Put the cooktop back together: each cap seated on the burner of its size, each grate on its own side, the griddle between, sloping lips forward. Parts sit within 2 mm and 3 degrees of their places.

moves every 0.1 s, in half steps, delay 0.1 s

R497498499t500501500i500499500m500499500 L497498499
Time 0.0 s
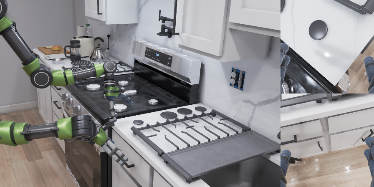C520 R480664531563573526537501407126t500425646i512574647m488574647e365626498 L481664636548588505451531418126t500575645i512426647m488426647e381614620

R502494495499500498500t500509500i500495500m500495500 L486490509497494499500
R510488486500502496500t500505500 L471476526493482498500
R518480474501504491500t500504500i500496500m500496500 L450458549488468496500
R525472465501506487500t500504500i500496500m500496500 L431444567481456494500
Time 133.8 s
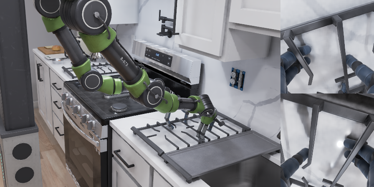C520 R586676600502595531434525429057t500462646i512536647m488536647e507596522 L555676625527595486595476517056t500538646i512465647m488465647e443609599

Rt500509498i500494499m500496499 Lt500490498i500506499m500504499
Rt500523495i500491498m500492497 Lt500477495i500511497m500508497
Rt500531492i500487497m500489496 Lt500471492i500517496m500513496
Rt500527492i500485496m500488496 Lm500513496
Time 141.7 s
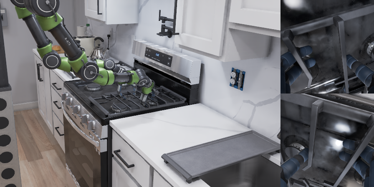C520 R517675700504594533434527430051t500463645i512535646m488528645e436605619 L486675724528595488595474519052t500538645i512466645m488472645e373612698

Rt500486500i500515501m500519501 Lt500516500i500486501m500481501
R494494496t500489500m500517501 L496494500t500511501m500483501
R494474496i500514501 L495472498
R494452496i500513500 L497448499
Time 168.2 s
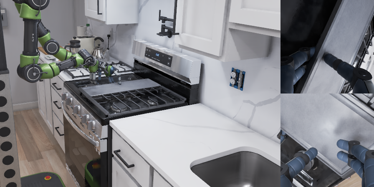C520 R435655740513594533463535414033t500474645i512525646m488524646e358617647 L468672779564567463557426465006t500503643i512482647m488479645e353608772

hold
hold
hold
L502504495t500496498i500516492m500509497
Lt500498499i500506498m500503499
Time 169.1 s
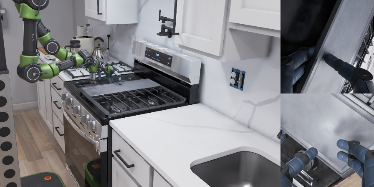C520 R435655739513594533463535414033t500474645i512525646m488524646e358617647 L468672778563568463558426464009t500504643i512480647m488477645e353608772

Lt500520502i500493500m500490501
Lt500523502i500496500m500493501
L491500505505500502500t500521501i500499500m500497501
L489496515511500507500t500507501m500502501
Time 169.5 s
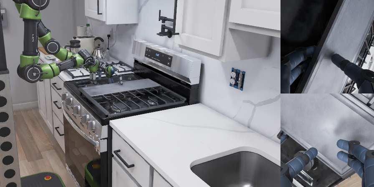C520 R435655739513594533463535414033t500474645i512525646m488524646e358617647 L469673778563569463558427464031t500520645i512474647m488469646e354608772

L483494523516500509500t500499501m500505501
L482492526519500510500t500496500m500506500
L483490528519500510500
L482484526516500509500t500499500
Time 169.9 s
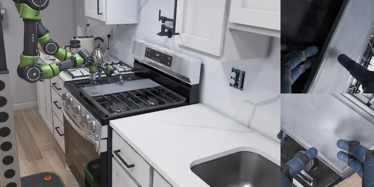C520 R435655739513594533463535414033t500474645i512525646m488524646e358617647 L467673781560573468561432459036t500527646i512475647m488473647e351609771

L486466520513500506500
L492446512508500503500
L495438504
L498440501
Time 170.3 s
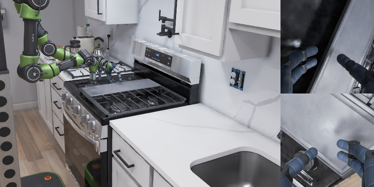C520 R435655739513594533463535414033t500474645i512525646m488524646e358617647 L465669785557578474564438454033t500526646i512475647m488475646e347611770

L498456501
hold
L497490499
hold
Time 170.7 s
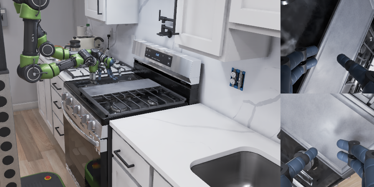C520 R435655739513594533463535414033t500474645i512525646m488524646e358617647 L464661785557578475564439454033t500526646i512475647m488475646e346612769

hold
R519500512501504502500t500495500i500505500m500505500 L499496503498494505500t500504500i500496500m500496500
R545500528501506504500t500487500i500513500m500514500 L498494507495486510500t500512500i500488500m500488500
R577500546501510508500t500479500i500521500m500521500 L497494514494476517500t500520500i500480500m500480500
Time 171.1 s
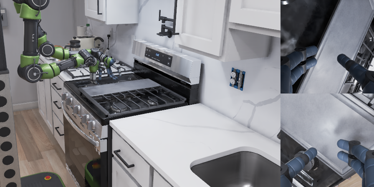C520 R436656740513594533462535414038t500472645i512527646m488526647e358617648 L464661785556579475565439455037t500528646i512474647m488473647e345612769

R599500559500514511500t500480500i500520500m500520500 L496492519491468522500t500520500i500479500m500480500
R612500565500516511500 L497490520490464525500
R616500569500516511500 L496488523489460528500
R618500569500516511500 L496486523487458528500m500497500
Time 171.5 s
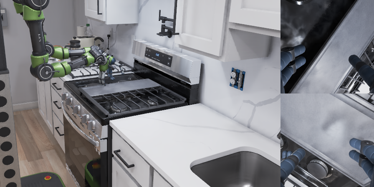C520 R452656749510594532454533417079t500451645i512547647m488547647e371618659 L464660788550584480579446470078t500548646i512453647m488453647e345612768

R619500571500518511500 L494486524487458528500
R619498571500518511500 L497486525487458528500t500501500
R619498571500518511500 L497488525490458530500
R616498569502516510500 L498486524489460528500
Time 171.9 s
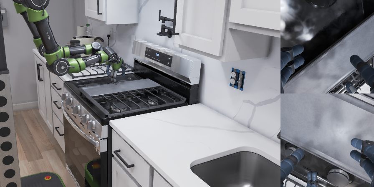C520 R471657761506595531445529422081t500450645i512549646m488548647e388615673 L463659793540590484591459493081t500550646i512451647m488452647e345612767

R610500565502516510500 L497488520490464525500
R593500555501514508500 L496490517493470520500
R573498541500512506500 L496492512496476517500
R543496524
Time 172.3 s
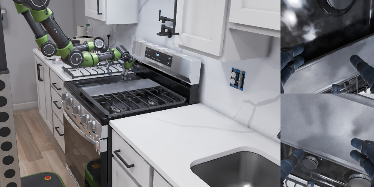C520 R488657771503595531437526427081t500450645i512549646m488548647e405605686 L463657796530594486595472513081t500550646i512451647m488451647e349611768

R519496512 L496496501498492505500
hold
hold
hold
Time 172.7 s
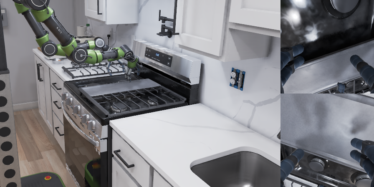C520 R493657774503595531435525429081t500450645i512549646m488548647e411601690 L462657797528595486595475518081t500550646i512451647m488451647e350610768

hold
hold
hold
R500500500
hold
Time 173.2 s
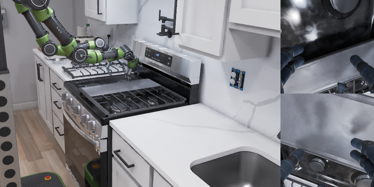C520 R493657774503595531435525429081t500450645i512549646m488548647e411601691 L463657797528595486595475518081t500550646i512451647m488451647e350610768

hold
hold
hold
B500502500
B500507500
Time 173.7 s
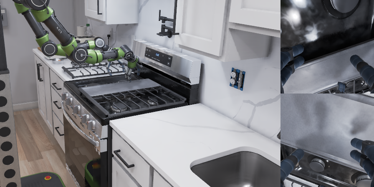C520 R493657774503595531435525429081t500450645i512549646m488548647e411600691 L462657797528595486595475518081t500550646i512451647m488451647e350610768

B500515500
R496498501500500500500 B500523500
B500531500
R494496507 B500539500
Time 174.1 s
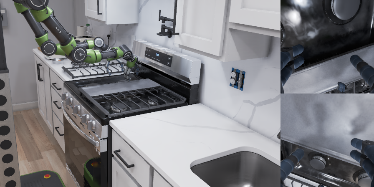C520 R490657779503595531435525429081t500450645i512549646m488548647e409600696 L460657802527595486595475518081t500550646i512451647m488451647e347610773

B500546499
B500551499
B500556500
B500560500
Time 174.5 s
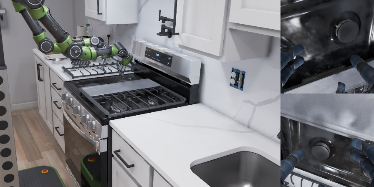C520 R480657797503595531435525429081t500450645i512549646m488548647e400600712 L450657820528595486595475518081t500550646i512451647m488451647e338610789

B500564499
B500566499
B500568500
B500569500
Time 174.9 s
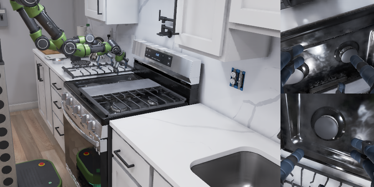C520 R467657821503595531434525429081t500450645i512549646m488548647e387600735 L437657844527595486595475517081t500550646i512451647m488451647e326610813

B500569500
B500567499
B499564499
B499561500
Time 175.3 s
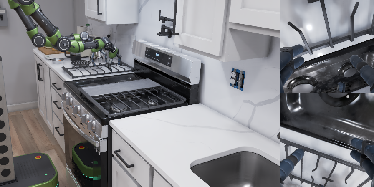C520 R453657846503595531434525429081t500450645i512549646m488548647e373600760 L423657869528595485595475517081t500550646i512451647m488451647e312610838

B500557500
B500552500
B500546500
B500539500
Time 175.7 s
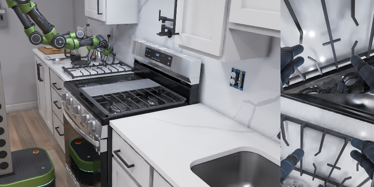C520 R441657867503595531434525429081t500450645i512549646m488548647e361600782 L411657890528595485595475517081t500550646i512451647m488451647e300610859

B500532499
B500525499
B500517500
B500509500
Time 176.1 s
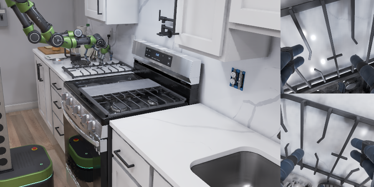C520 R435657878503595531434525429081t500450645i512549646m488548647e354600794 L405657901528595485595475517081t500550646i512451647m488451647e293610872

hold
hold
hold
hold
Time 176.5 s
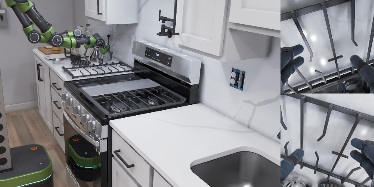C520 R435657878503595531434525429081t500450645i512549646m488548647e353600796 L405657902527595486595475517081t500550646i512451647m488451647e292610874

hold
R496502501 L496502501
R495520498 L496520500
R495540493 L497542497
